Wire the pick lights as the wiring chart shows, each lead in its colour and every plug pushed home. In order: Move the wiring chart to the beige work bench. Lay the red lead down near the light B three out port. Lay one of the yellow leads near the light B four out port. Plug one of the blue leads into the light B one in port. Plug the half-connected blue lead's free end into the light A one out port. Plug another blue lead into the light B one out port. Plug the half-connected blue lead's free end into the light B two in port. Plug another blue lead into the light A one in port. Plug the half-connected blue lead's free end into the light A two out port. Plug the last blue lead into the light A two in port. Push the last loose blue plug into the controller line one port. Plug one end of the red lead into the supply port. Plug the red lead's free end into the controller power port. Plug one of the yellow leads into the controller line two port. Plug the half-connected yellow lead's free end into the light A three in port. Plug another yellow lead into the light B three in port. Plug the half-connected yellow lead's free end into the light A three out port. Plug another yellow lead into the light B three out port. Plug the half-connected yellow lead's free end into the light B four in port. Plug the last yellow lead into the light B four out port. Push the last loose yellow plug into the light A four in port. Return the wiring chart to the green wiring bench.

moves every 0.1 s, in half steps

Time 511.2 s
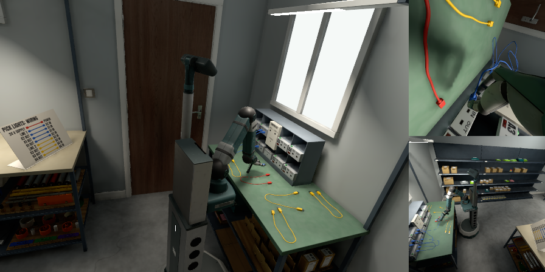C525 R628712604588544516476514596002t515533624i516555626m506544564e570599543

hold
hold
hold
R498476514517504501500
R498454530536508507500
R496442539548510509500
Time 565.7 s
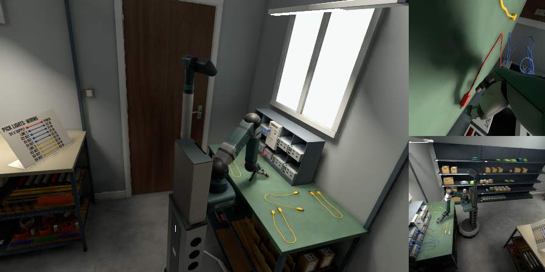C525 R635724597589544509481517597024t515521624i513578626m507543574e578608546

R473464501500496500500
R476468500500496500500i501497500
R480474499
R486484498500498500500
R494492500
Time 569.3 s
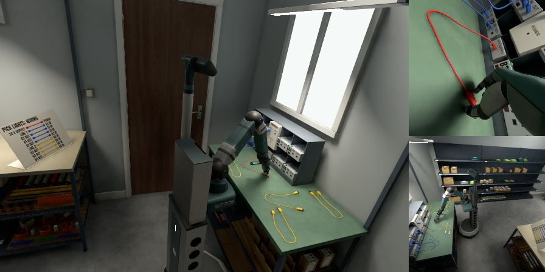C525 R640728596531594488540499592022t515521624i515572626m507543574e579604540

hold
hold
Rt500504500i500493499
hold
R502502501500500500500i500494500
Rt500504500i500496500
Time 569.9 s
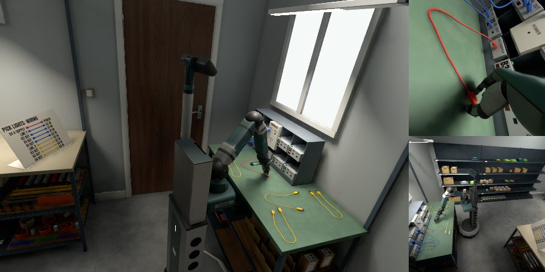C525 R640728595531594488540499592016t515524624i515566625m507543574e580604540

Rt500504500i500496500
R499502502t501505500i501495500
Rt501505500i501495500
Rt501506500i500495500
Rt501505500i500495500
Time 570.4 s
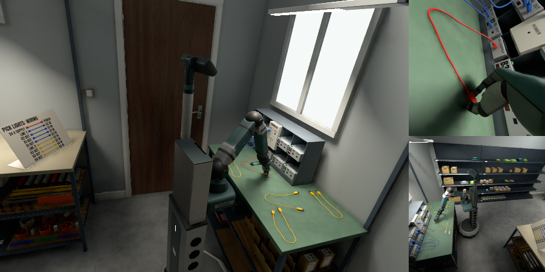C525 R640728595531594488540499592008t514529625i516560626m507543574e580604540

Rt501506500i501495500
Rt501502499i500498499
Rt501506498i501495498m500500499
Ri501494498m500500497
hold
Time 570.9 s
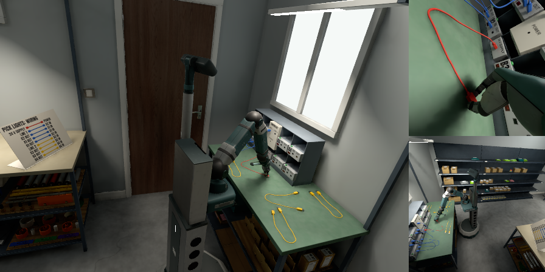C525 R640728595531594488540498592005t514531624i516558625m507544573e580604540

R500502500498498499500m500500497
R497504500496488489500m500500497
R496504499493476478500
R491506498488466468500t501506499m500500497
R491506498484460460500
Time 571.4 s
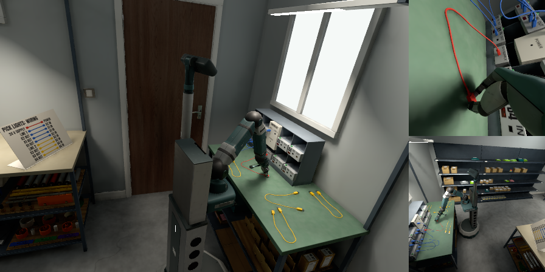C525 R640728595546588490525498597005t514531624i516558626m507544568e579604541

R491508498482458456500
R493508499482460453500
R494510498483462452500
R493510496483466452500
R493510496487472457500
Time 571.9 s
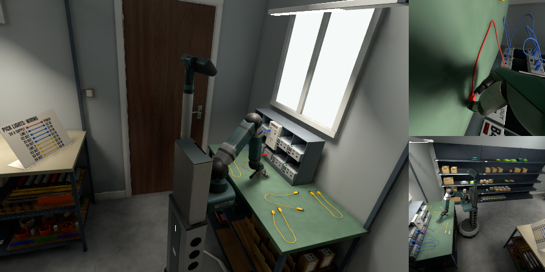C525 R639728595581559501491511599005t515531624i516558626m507544567e580608545

R495508496490480465500
R497506497494488479500
hold
hold
Rt500507498i501492497
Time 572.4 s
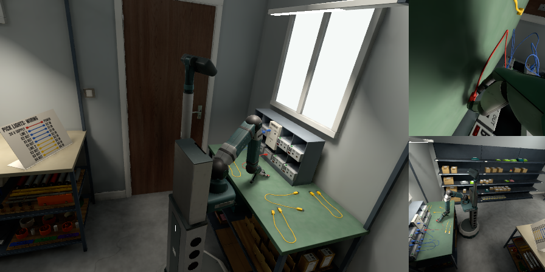C525 R639729595589544507484517597005t515531624i516558626m507544567e582612547

Rt501514496i502486495
Rt502521493i504480492m500501498
hold
Rt502521493i503479491m500500497
Rm500500498
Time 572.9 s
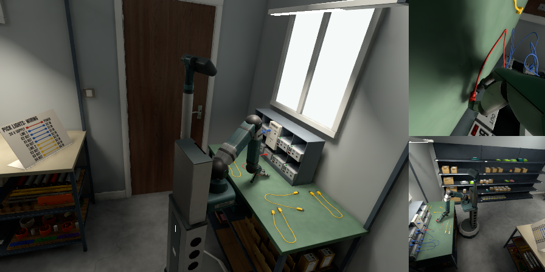C525 R639728596590544507484517597003t513533624i520557626m507545565e582612547

Rt505519493
hold
Rt508519493m500501499
R495506496t508518494i498481491
R495492496t508517495i498482492
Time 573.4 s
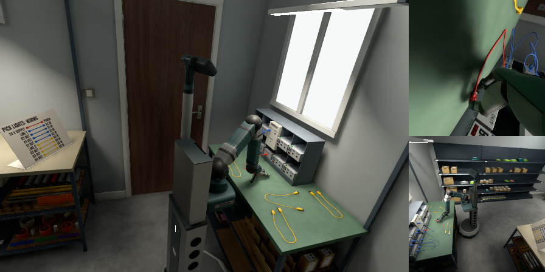C525 R639728595590544507484517597003t512533624i518557625m507545563e582611547

R497468497t508516495i501484494
R491450495t505511497i502490497
R484444494500498500500t502508498i501494498
R480444493t500508498i501493498
R482452493500498500500t499508498
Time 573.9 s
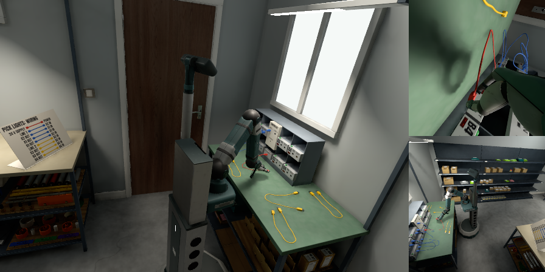C525 R636716594589544508483517597005t518531624i516558626m507545563e575601541

R491470495
R497486497
hold
hold
R497478531494494500500
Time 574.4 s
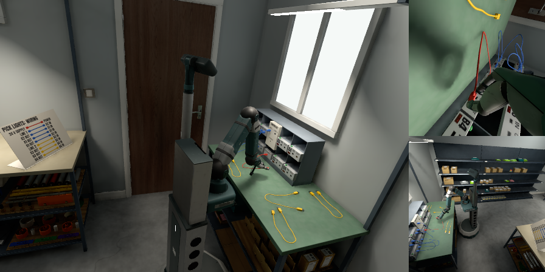C525 R634711594589544508482517597005t517531624i516558626m507545563e572597538

R495456564489486501500
R494442584487482500500t499508498i501491497m500499501
R492436593484482500500t500510497i502489496m500499500
R490428602483480501500t500511497i502488496
R488426603484480500500t501513496i502487495
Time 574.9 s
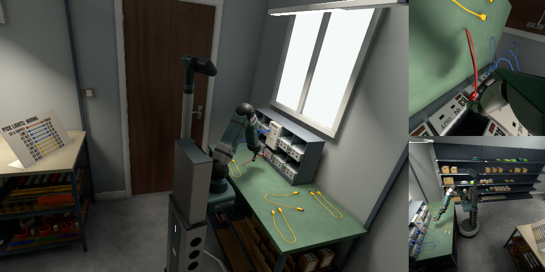C525 R633696616587546516468530590005t516531624i516557626m507545563e564593537

R491434600487482500500t501515496i502486495
R499444594489486501500t501516495i503484494
R507458582492490501500m500501500
R514472570496494499500
R517486554
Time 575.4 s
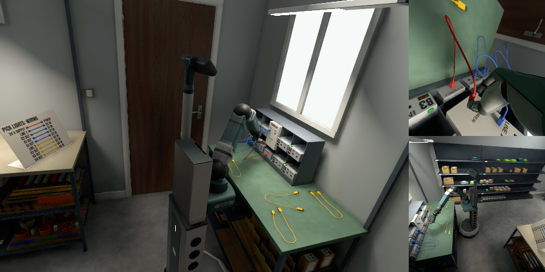C525 R634683638585548521458538582004t515532624i516557626m507545563e563596544

R519494540
R512498523500500500500
R507500511t502513496i502486495
Rt501509498i501491497
Rt501507498i501493497
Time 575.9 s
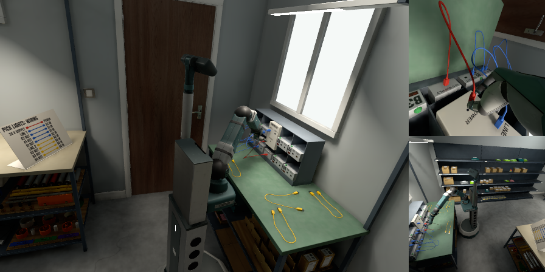C525 R637682646585548522457538582005t515532624i517557626m507545563e565600547

hold
hold
hold
hold
hold
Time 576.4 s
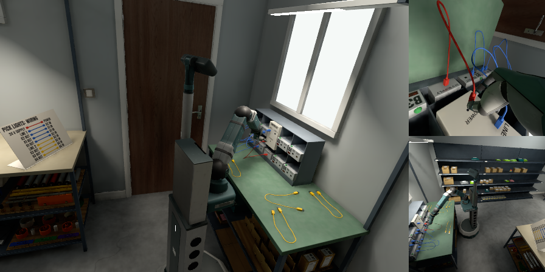C525 R637682646585548522457538582005t515531624i517558625m507545563e565600547

hold
hold
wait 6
R513500506506504502500
R524502512510510503500
R528502513512510505500
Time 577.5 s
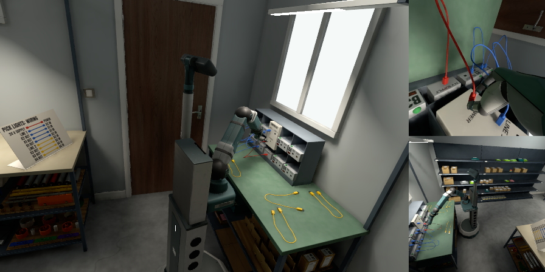C525 R640682647585548521460534585005t515531624i517558625m507545563e566601548

R525502511510508503500
R515500507506506502500
R507500504504502501500
hold
hold
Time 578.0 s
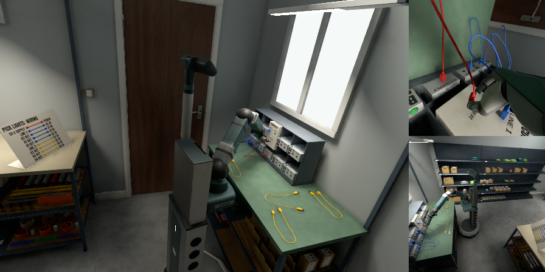C525 R644682649585549520463529588005t515531624i517558625m507545563e568604550

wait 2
R500500500
R502500501
R503502503
R505504504
R506504505
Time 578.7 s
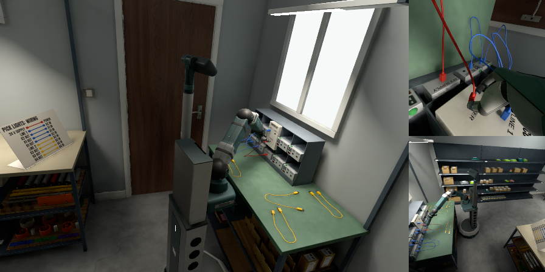C525 R644683649585549520463529588005t515531624i517558625m507545563e569604550

R505502504
R503500503
R503500503
R503500500500502500500
R503500497
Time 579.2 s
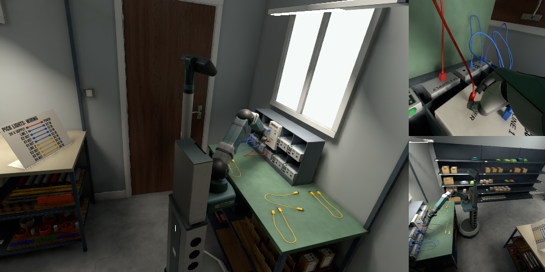C525 R645683650585549519463529588005t515531624i517558625m507545563e569605551

R501496498500500500500
R500496503
R500500506
R500504506
R500506503
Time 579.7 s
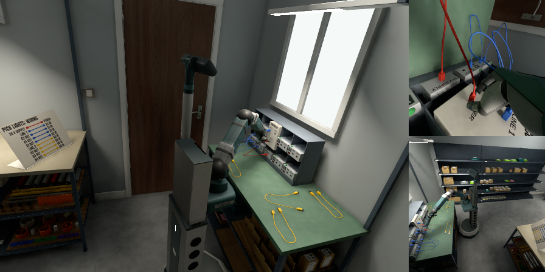C525 R645683651585549519463529588006t515531624i517557625m507545563e569606551

R503504500t501509498i501492498m500499501
R504500498t501511497i501490497
R504498498t501512497i501489497m499500500
R504498501t501514496i502487495
R506498502t501515496i502486495
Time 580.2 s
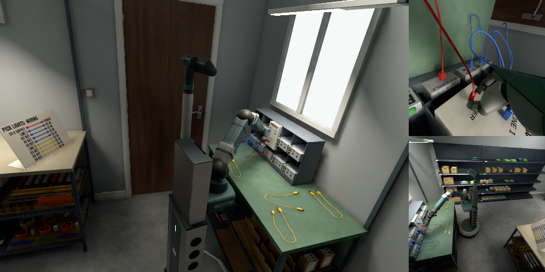C525 R646683650585549519463529588005t516532624i516557625m506545563e570606551

R506498502t501516495i502484494
hold
hold
hold
R504500501
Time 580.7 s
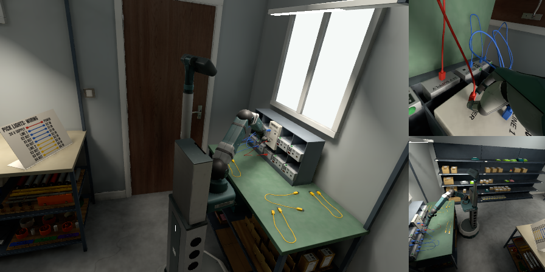C525 R646683650585549519463529588004t516532624i516557625m506545563e570606551

hold
hold
hold
hold
hold
hold
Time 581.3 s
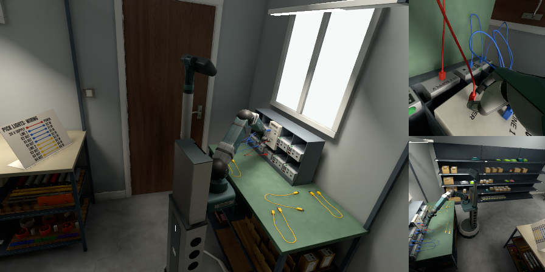C525 R646683650585549519463529588004t516532624i516557625m506545563e570606551

R506498502t502526490i505475488
R507498504t504537482i507465479
R507496504500502500500t505538481i508464478
R509496502
R510498501
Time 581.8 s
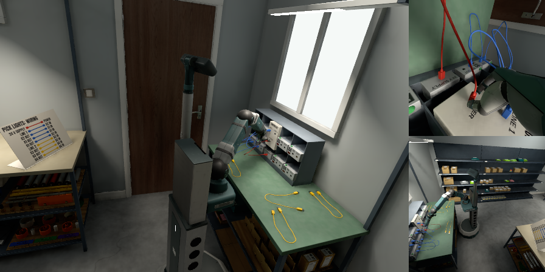C525 R647682651585549519464529589003t516533624i516557625m506545563e570606551

R513500498t504538481i508464478
R514504499
R514506502
R515506505
R512504508
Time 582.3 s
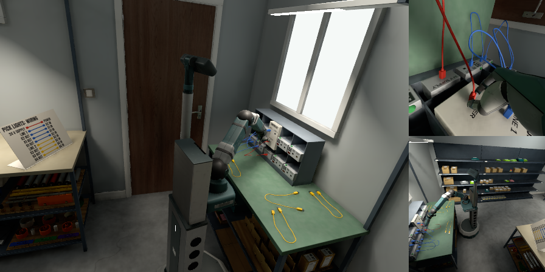C525 R648683651585549519464529589003t516533624i516557625m506545563e571607552

R511500509
R511500509
R513498509
R516498506
R518500507
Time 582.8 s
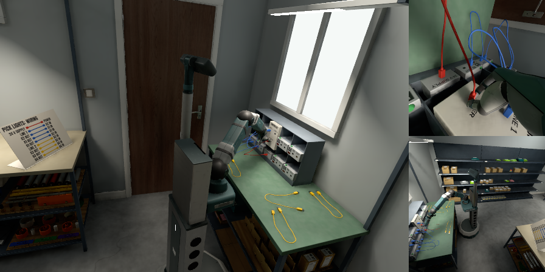C525 R648683651585549518464530589003t517533624i516557625m506545563e571608552

R519502506502502501500
hold
hold
R518502507501500498500
R515502507
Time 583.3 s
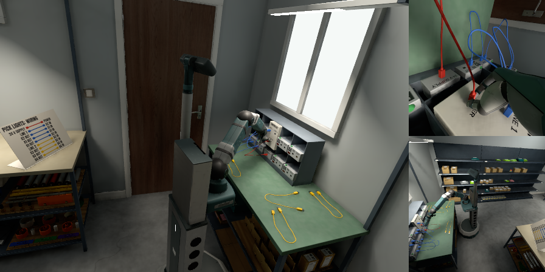C525 R648683651585550518464529589003t517533624i516557625m506545563e571608552

R507502504
R502502501
R497502500
R496502499500498500500
R496502499
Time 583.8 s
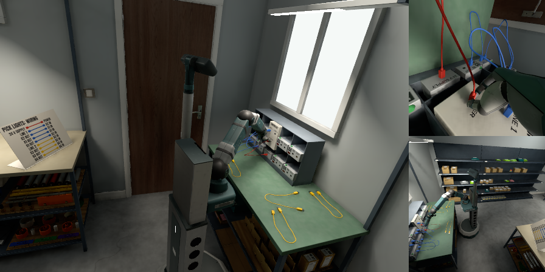C525 R648683651585549518464529589003t516533624i516557625m506545563e571607552

Rt503532486i507468484m501500499
R494500500i506469484
Rt503535484i507465481
Rt504539480i508462477
hold
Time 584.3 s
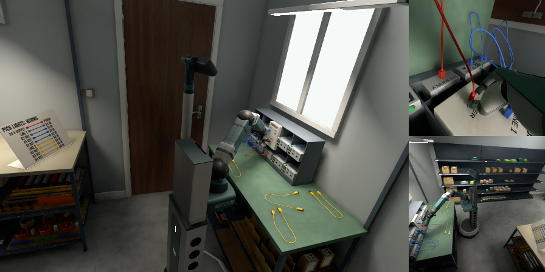C525 R647683651585549519464529589003t515532624i516556626m507545562e570607552

Rt505540480
R497498500
R500498500500500500500t505539482i508463478
R501498498t503530488i505473486m499500502
R500498497t501509497i501494496m499499507
R494494498t500495500i499509500m499499510
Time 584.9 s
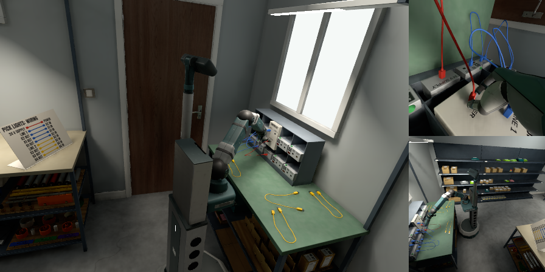C525 R648683651585549518464529589004t515533624i516558626m506545565e570607551

R486488498t500493500i499511500m500499508
R473478495500498500500t500492500i499511500m500500505
R467470493500496500500t500495500i500505500
R461464493500496500500t500499500i500501500m500500502
R458462493500494500500
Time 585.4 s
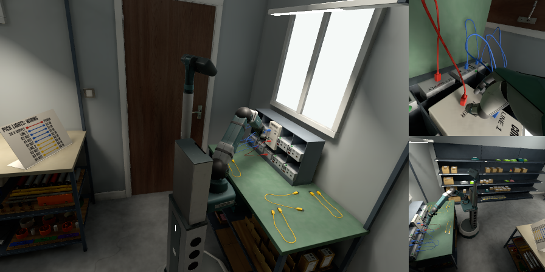C525 R640676650585549521462529588016t515525624i515569625m506544574e566601548

R467472493
R481484494
R493494499
hold
hold
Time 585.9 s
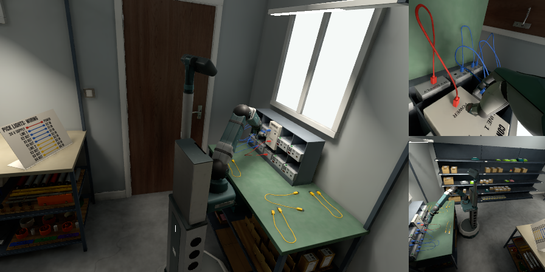C525 R636672649584549523460529587015t515526624i515569625m506544574e563597545

hold
hold
hold
hold
hold
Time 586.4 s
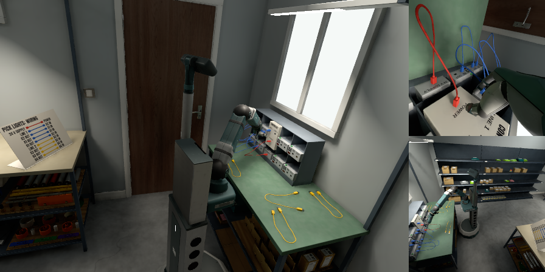C525 R636672649584549523460529587015t515526624i515569625m506544574e563597545

hold
hold
hold
hold
hold
